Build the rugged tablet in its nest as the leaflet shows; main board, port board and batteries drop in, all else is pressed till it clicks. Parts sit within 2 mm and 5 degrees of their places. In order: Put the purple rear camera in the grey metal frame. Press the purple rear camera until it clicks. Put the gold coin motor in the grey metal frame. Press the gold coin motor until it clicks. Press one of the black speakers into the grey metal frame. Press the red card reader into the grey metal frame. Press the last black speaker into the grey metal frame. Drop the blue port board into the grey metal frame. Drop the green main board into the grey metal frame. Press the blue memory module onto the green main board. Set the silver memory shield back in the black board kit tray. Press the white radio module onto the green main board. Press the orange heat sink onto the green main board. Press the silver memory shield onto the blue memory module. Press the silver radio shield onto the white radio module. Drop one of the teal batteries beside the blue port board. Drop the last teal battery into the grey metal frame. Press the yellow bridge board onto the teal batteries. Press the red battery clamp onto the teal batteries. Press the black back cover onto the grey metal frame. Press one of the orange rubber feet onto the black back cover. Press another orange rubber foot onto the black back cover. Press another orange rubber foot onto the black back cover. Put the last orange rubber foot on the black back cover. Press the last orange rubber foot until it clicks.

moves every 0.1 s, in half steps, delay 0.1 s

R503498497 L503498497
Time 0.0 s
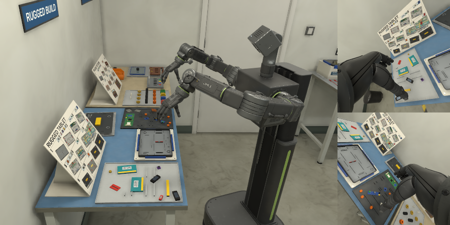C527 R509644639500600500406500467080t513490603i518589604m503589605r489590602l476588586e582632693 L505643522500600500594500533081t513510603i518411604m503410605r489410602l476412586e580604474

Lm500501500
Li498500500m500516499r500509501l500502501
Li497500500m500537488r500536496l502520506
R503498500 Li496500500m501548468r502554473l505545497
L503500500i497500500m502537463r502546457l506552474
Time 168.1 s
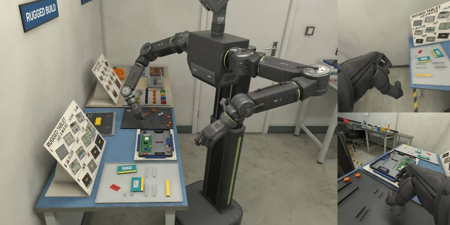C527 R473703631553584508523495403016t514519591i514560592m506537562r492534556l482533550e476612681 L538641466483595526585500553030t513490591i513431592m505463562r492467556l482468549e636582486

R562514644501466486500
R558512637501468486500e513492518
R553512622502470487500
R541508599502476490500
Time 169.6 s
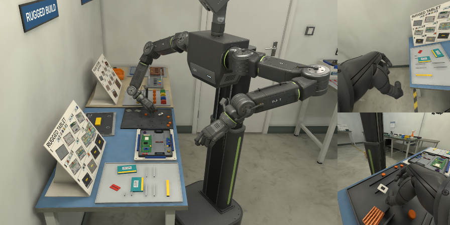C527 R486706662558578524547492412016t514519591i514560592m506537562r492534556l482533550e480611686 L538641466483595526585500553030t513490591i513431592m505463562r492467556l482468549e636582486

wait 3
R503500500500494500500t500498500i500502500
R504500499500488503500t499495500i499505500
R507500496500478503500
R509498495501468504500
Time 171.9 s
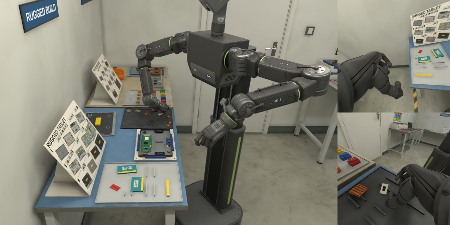C527 R495706659485585550595500530023t513514591i513565592m506537562r492534556l482533550e468613671 L538641466483595526585500553030t513490591i513431592m505463562r492467556l482468549e636582486

R508500501497476500500
hold
hold
R501500502500498500500
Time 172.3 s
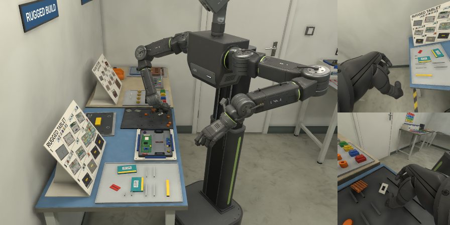C527 R496706659480586547592500540023t513514591i513565592m506537562r492534556l482533550e468613670 L538641466483595526585500553030t513490591i513431592m505463562r492467556l482468549e636582486

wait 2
R499506511
R497512521
R493522535
R489528543
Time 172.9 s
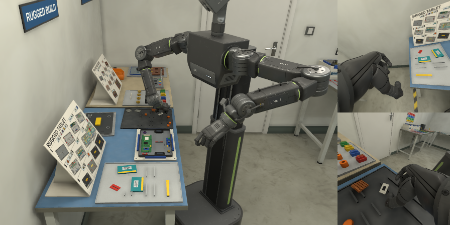C527 R496707660479586547592500540023t513514591i513565592m506537562r492534556l482533550e468613670 L538641466483595526585500553030t513490591i513431592m505463562r492467556l482468549e636582486

R491532536
R495532525
R498528513
R498522507
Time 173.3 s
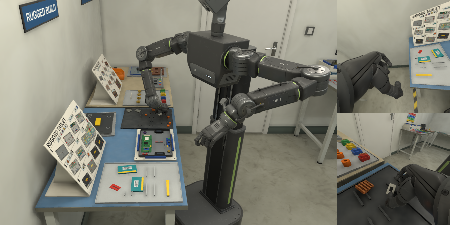C527 R494712665480586547592500540023t513514591i513565592m506537562r492534556l482533550e469615671 L538641466483595526585500553030t513490591i513431592m505463562r492467556l482468549e636583486

R500514503
hold
hold
hold
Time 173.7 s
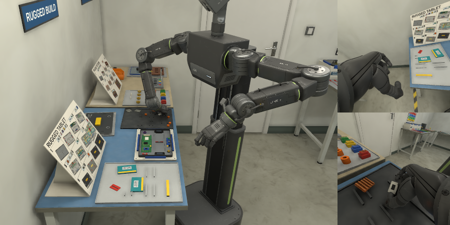C527 R494714666479586547592500540023t513514591i513565592m506537562r492534556l482533550e469616670 L538641466483595526585500553030t513490591i513431592m505463562r492467556l482468549e636582486

hold
R501504502
R501506502t501503500i501497500
Rt501505500i501495500
Ri501494500
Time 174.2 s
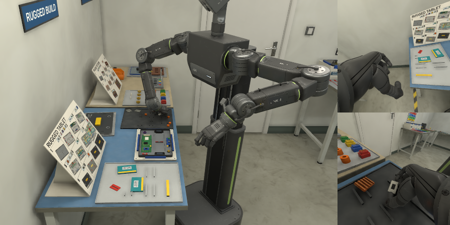C527 R494715666479586547592500540020t514516591i514562592m506537562r492534556l482533550e469617669 L538641466483595526585500553030t513490591i513431592m505463562r492467556l482468549e636582486

Ri500494500
Ri500494500
Rt500502500i500495500
Rt501502500i501494500
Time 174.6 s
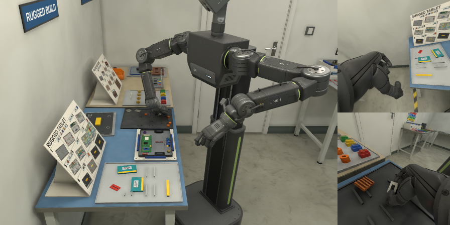C527 R494715666479586547592500540013t514520591i514555592m506537562r492534556l482533550e469617669 L538641466483595526585500553030t513490591i513431592m505463562r492467556l482468549e636582486

Rt501503500i501494500
Rt501504500i501494500
Rt500504499i500499499
Rt500504499
